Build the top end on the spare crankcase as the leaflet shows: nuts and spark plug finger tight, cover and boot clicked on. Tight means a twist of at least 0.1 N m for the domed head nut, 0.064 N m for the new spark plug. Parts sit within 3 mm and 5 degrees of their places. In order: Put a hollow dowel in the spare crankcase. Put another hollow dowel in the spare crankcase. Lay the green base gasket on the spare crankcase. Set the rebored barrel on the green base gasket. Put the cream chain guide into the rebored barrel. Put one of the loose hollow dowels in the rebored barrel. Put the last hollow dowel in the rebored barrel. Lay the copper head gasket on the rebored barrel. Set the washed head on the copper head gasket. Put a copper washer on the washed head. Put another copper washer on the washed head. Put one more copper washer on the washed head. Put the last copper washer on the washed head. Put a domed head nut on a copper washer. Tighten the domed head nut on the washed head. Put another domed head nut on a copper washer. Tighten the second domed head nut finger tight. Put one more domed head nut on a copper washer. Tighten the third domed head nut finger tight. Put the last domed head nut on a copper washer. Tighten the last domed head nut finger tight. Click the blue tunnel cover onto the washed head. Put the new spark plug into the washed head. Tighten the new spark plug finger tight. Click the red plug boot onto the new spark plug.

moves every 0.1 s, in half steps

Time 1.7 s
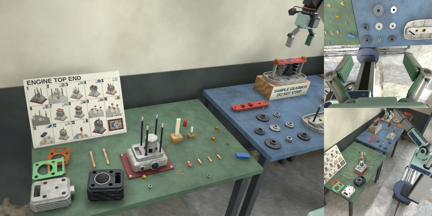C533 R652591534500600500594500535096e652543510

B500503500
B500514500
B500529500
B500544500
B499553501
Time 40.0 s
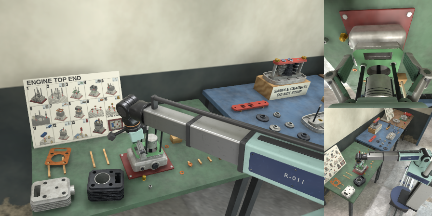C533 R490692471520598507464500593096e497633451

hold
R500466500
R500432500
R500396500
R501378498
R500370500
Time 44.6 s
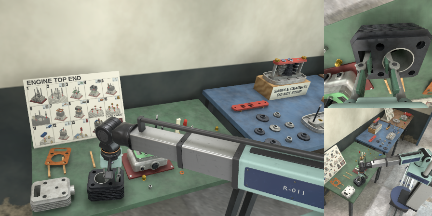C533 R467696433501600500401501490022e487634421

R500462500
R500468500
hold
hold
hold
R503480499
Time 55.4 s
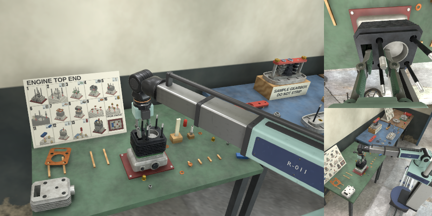C533 R493670473507600497594494535022e506612457

hold
R503504499500498500500
R503498497
R503496497500496500500
R503496497500494500500
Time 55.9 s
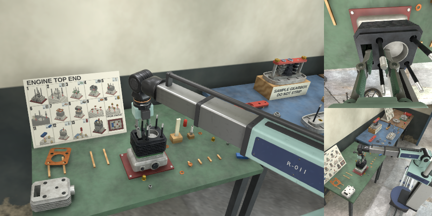C533 R493670473507600497593494536022e507612457

R503496497500494500500
R503494499500494500500
R503494499500494500500
hold
R502496501500500500500
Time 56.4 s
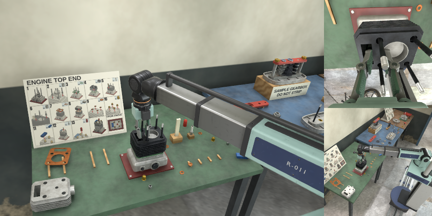C533 R493670472507600498593494537022e507612456

R502498501500504500500
hold
hold
hold
hold
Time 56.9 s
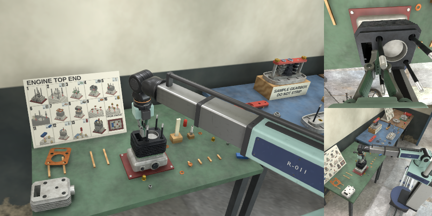C533 R493670473507600498593494535000e507612456

R500512500
hold
hold
hold
R500472500
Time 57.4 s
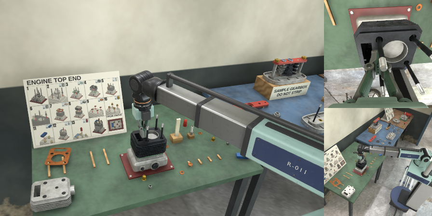C533 R493671473507600498593494535000e507613456

R500434500
R500394500
R506376505500506500514
R528386530500530500509
R557408559501556503500
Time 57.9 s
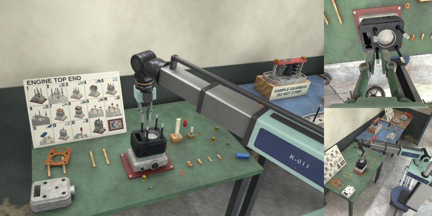C533 R495650475507600498596494527014e508596457

R582448586501580503500
R594484598503592503506
R594514598503598503500
R591532594504600502518
R586544590505600502500
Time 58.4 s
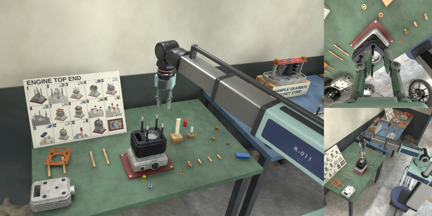C533 R514649494502600496592497462026e525593474

R585552589506600501509
R585566589506598501500
R582580586504596500500
R569592571504586500500
R551594552504570500500
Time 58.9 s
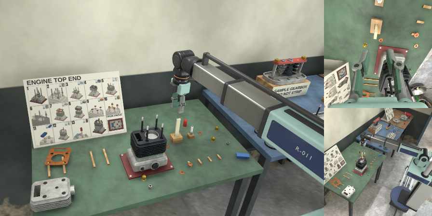C533 R530664512500600499548499412034e541605489

R531568529503544499500
hold
R505512504
hold
hold
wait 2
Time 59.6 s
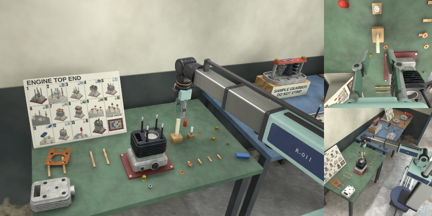C533 R533671514500600500536500407034e544613492

R497500501
hold
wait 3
R498520499
R499538497
R499554497
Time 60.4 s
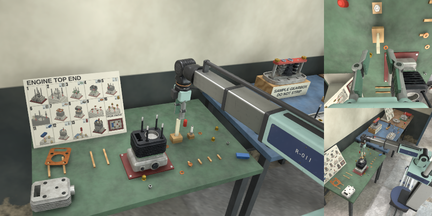C533 R532672514500600500536500407034e544615492

R500554500
R500544500
R500530500
R500518500
hold
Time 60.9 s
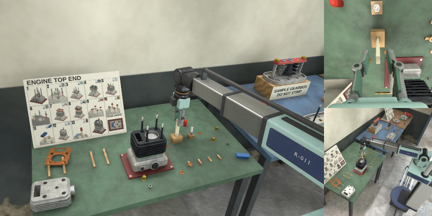C533 R532682514500600500536500407034e544622492

hold
R500500500500500500466
hold
hold
hold
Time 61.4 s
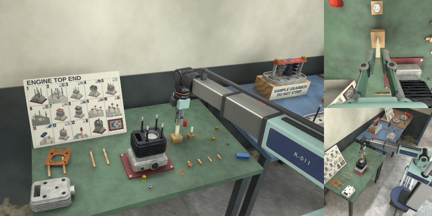C533 R532682514500600500536500407007e544622492

hold
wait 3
R500476500
R500448500
R500410500
R500384500
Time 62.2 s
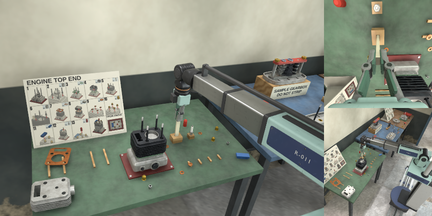C533 R532675514500600500536500407007e544616492

R500358500
R501342498
R499332497
R497328497
R494326493
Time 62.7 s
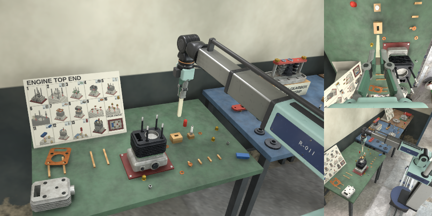C533 R532643514500600500536500407007e544588492

R490328489
R484328482
R477332474
R464338459
R451348444
